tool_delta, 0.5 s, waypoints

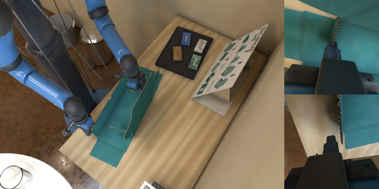R -307 1070 366, 6 98 -18, 91 -13 -40, 0. L -53 1057 589, 19 98 -8, -38 0 -93, 2. Base. Camera 1912, -4 88 47, 100 4 0

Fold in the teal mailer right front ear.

R521522501499503500501 L498500506501497501498 B500500500
